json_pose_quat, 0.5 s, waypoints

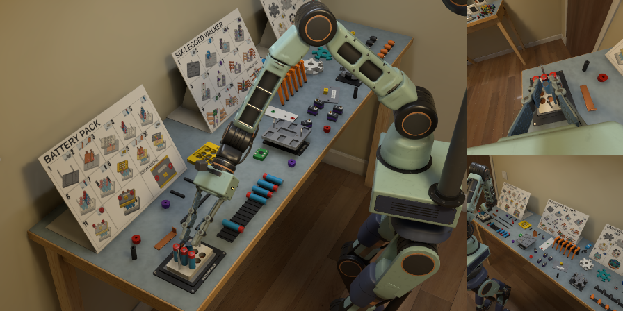R 526 362 95, 22 75 -62, 96 -27 1, 21. Base. Camera 150 1352 1173, 21 -76 -61, -96 -26 1
{"arm": {"position": [0.526, 0.362, 0.095], "rotation": [0.258, -0.716, -0.546, -0.351], "gripper": 0.021}, "base": [0.000, 0.000, 0.000]}

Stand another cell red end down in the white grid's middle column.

{"arm": {"position": [0.520, 0.333, 0.147], "rotation": [0.250, -0.774, -0.501, -0.295]}}
